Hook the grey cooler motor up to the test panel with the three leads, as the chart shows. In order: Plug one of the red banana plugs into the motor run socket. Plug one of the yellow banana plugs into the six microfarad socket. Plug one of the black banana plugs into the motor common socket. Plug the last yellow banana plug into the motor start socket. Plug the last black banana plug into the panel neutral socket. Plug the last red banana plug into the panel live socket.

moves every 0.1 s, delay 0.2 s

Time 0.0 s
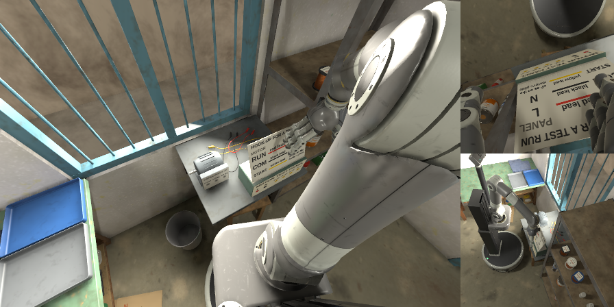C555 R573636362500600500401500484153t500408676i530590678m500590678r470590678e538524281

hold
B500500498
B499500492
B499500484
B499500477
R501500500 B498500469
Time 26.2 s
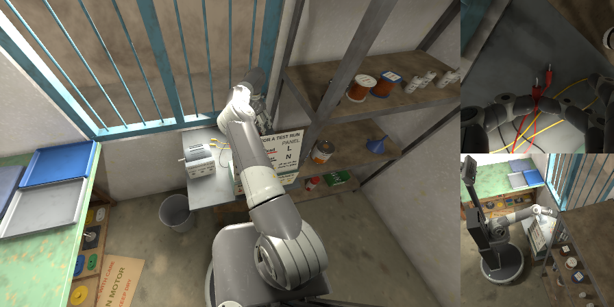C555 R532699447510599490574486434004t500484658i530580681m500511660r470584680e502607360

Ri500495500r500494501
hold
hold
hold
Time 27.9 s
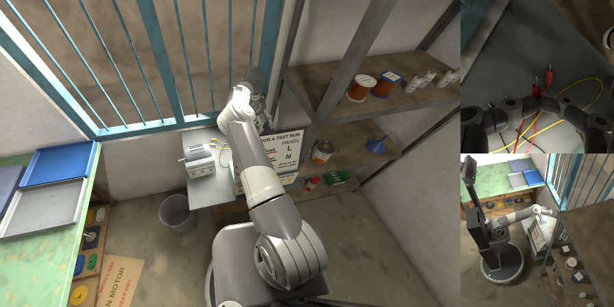C555 R532699447510599490574486434002t500487657i530601672m500512662r470558681e502607360

hold
hold
hold
R495497494500498500500
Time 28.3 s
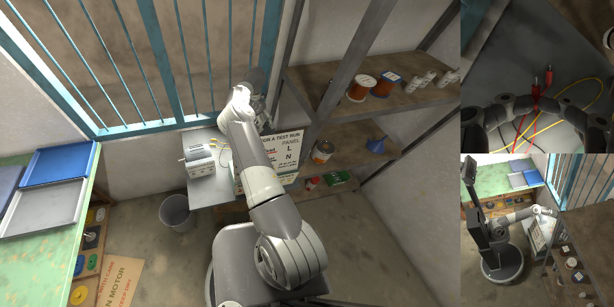C555 R532699447510599490574486434004t500484659i530602672m500511661r470556681e502607360

R489494488499495499500
R482491482499493499500
R477490476499491498500
R470487469499489497500
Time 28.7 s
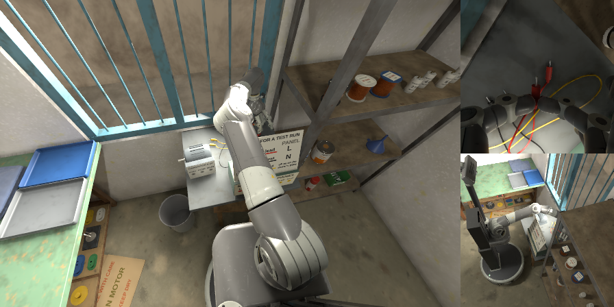C555 R529697443511599490577485438003t500485659i530602672m500511661r470556681e495602356

R463485463499487497500e455474467
R458485458498486496500
R456485456498485496500
R456485456498484496500
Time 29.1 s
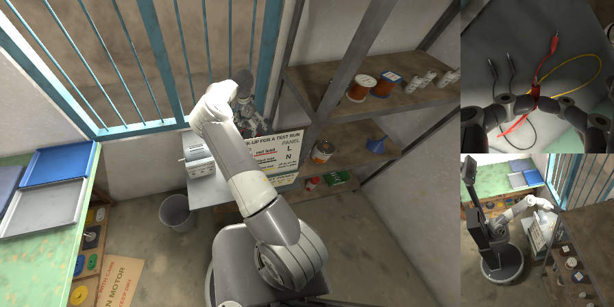C555 R515691428516598492587482453003t500484659i530602672m500510661r470556681e476590341

R458484455498484496500
R459485453498485496500
R462487450499485496500
R468489446499484496500
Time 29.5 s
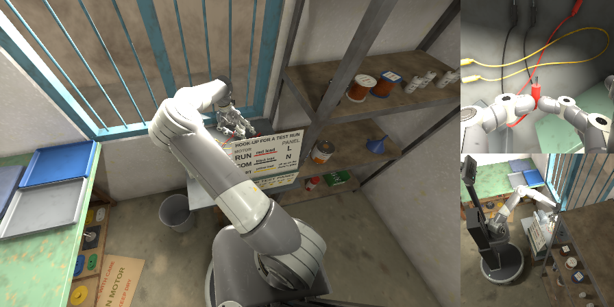C555 R499685411522597496594477473003t500484659i530602672m500511661r470555681e465580324

R473491443499484496500e484479439
R475496442500485495500e487484439
R474502443500485495500e491488442
R474511446499486496500
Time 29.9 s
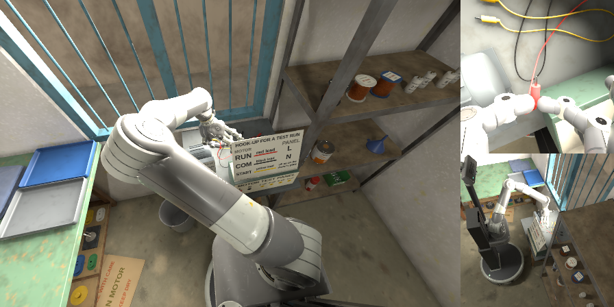C555 R484680387528596502596472497003t500484659i530602672m500510660r470555681e456569298

R475520450499487496500
R476532461499489497500
R479540473498492498500
R489540487497494499500
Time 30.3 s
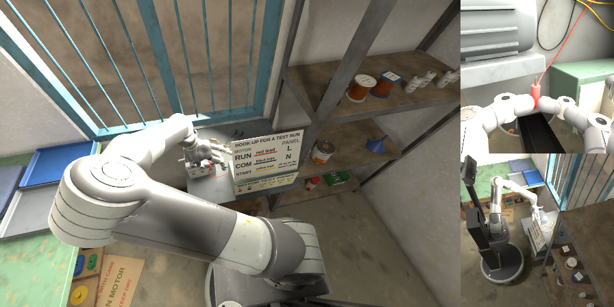C555 R472687361533594510592466519003t500484659i530602672m500510660r470555681e452567271

R497535495497496500500
R501526499498498501500
R501517500499499501500
R501508500
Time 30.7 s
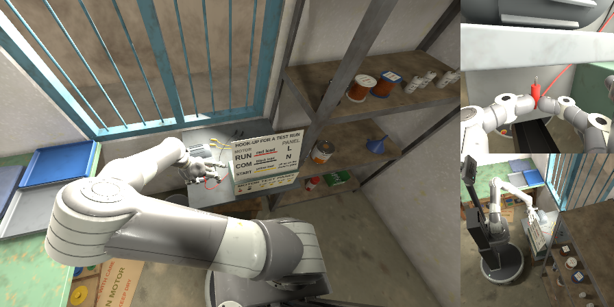C555 R468702355534593509589465528003t500484659i530602672m500510660r470555681e448574272

R500502500
hold
hold
R500498504500499502500
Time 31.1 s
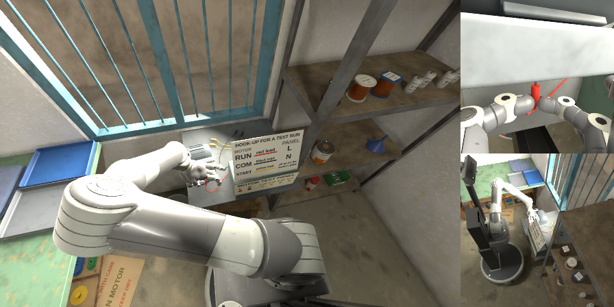C555 R468707355533594509589465529003t500484659i530602672m500510660r470555681e447577275

R500497508500499503500
R502498510
R503499510
R503500509
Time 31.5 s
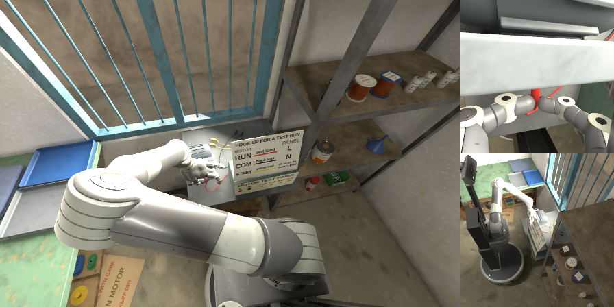C555 R468706358531595509590468530003t500484659i530602672m500510660r470555681e448575278

R505500509
R507500507
R508500505
R508500504
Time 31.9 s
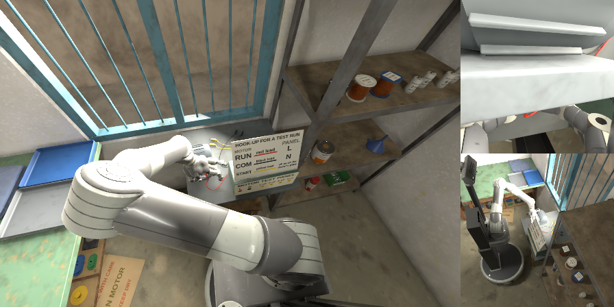C555 R470706362531595509590468530003t500484659i530602672m500510660r470555681e448575281

R508500504
R507500503
R507499502
R505499501
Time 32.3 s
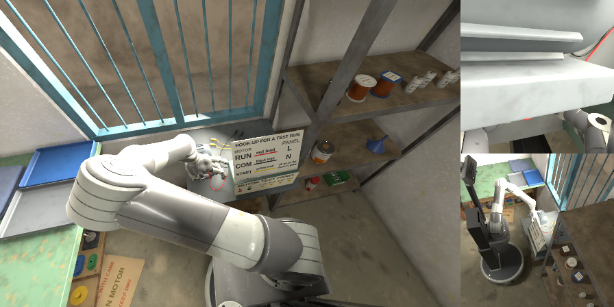C555 R474706363531595509590468530003t500484659i530602672m500510660r470555681e449575284

R503499501
hold
R501500500
hold
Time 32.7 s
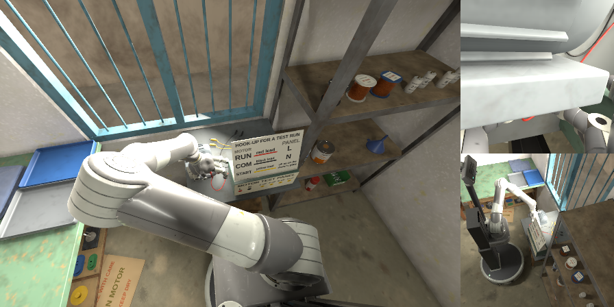C555 R475706364531595509590468530003t500484659i530602672m500510660r470555681e450574284

hold
hold
R501501501
R502501501
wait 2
R500500502
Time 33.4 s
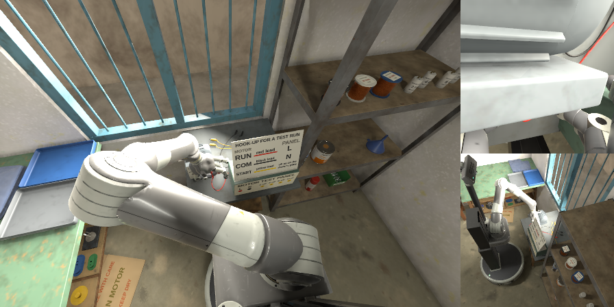C555 R476706364531595509590468530003t500484659i530602672m500510660r470555681e450574285

R499500504
R499500504
R499500504
R499500505
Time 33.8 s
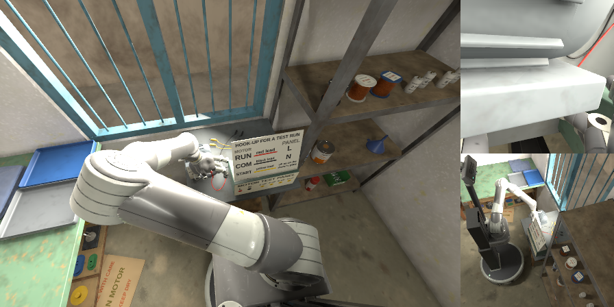C555 R476706365531595509590468530003t500484659i530602672m500510660r470555681e449575286

R498500506
R498500506
R498500506
R498500507
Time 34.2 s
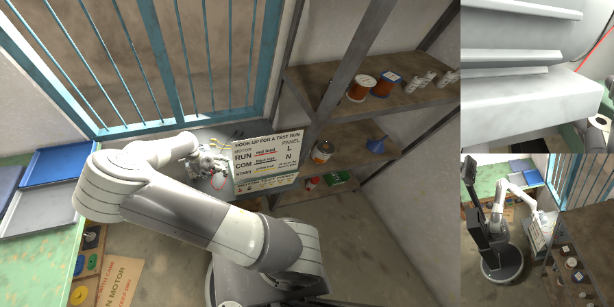C555 R475706367531595509590468530003t500484659i530602672m500510660r470555681e449575287

R498500508
R498499508
R498499508
R498499508
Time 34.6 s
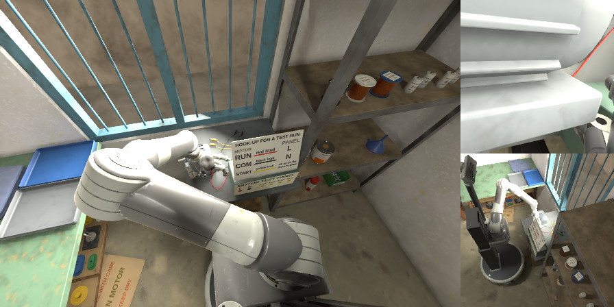C555 R475707368531595509590468530003t500484659i530602672m500510660r470555681e449576288

R497499510
R497499511
R497500511
R497499511
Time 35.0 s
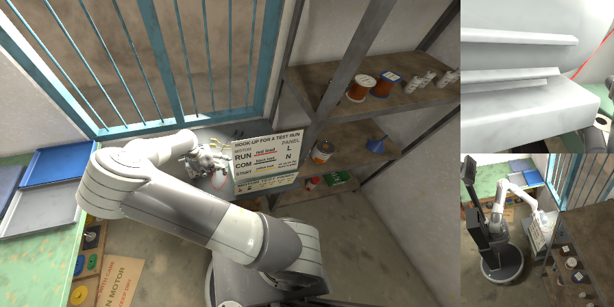C555 R474706369531595509590468530003t500484659i530602672m500510660r470555681e449576289

R497499511
R500501501500500500500i500507496r500495499
hold
Rr500495498
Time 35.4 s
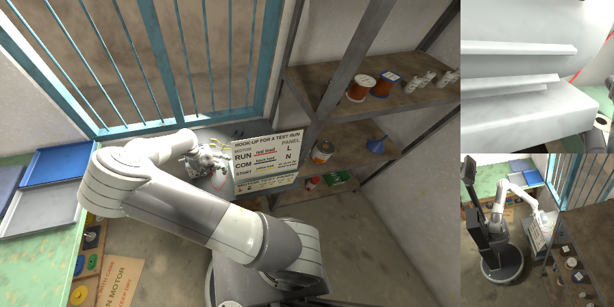C555 R474706370531595509590468530003t500484659i530602672m500510660r470555681e449577289

Rr500495498
hold
Rt500477510m500511504
Rt500474510
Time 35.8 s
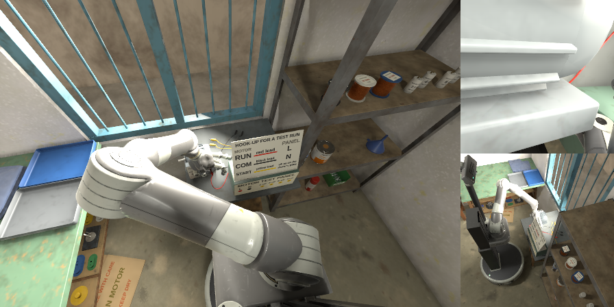C555 R474707370531595509590468530004t500483659i530609669m500510660r470547678e449576289

Rt500473510m500513506
Rt500474505m500514505
Rt500471502m500512504
Rt500469500m500509504
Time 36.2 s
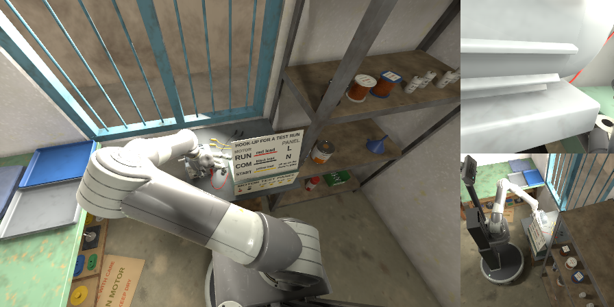C555 R474707370531595509590468530045t500455671i530609669m500523666r470547678e449576289

Rt500475498m500505504
Rm500503503
hold
hold
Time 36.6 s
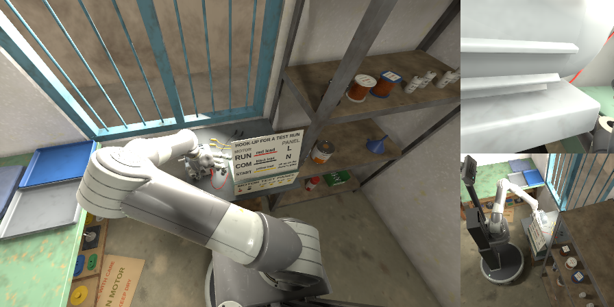C555 R474707370531595509590468530084t500426671i530609669m500533671r470547678e449576289

hold
hold
hold
R499497498
R499495496
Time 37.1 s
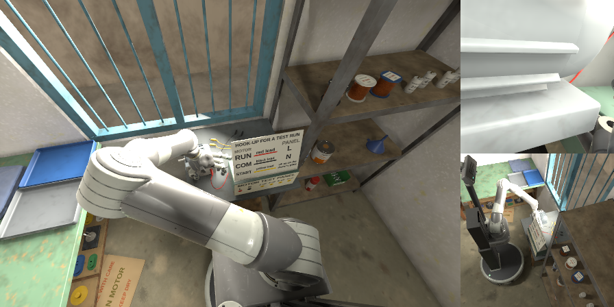C555 R474707370531595509590468530087t500423670i530609669m500533671r470547678e449576289

R498491494t500495499
R498486494m500499503
R497479496t500496499m500495503
R496473497m500494502
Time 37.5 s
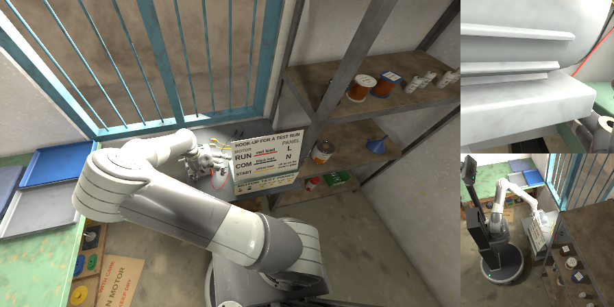C555 R474703367531595509590468530091t500420670i530609669m500533672r470547678e450573285

R494469497m500496502
R493466498m500499503
R492467500m500501503
R492472502m500502503
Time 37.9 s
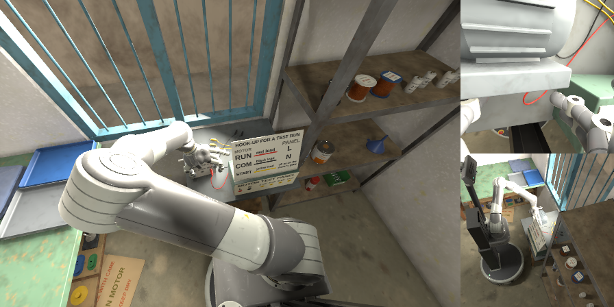C555 R471691366531595509590468530087t500418669i530609669m500529675r470547678e453568281

R495484502m500501501
R498495501
R500500500
hold
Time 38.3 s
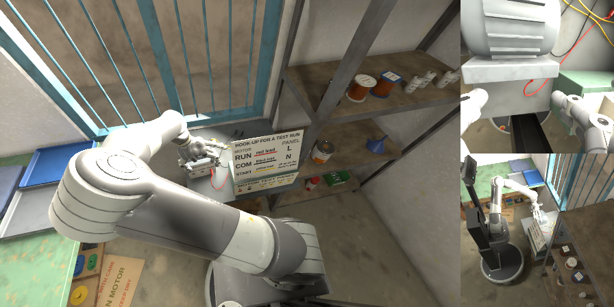C555 R469681366531595509590468530090t500418669i530609669m500530678r470547678e456562277

R500499500t500516506i500516488m500512494r500532501
R500493500t500526507m500504482r500578479
R500488501500501500500
R502489505500504501500m500495490
R505492512499507501500t500507501m500491497
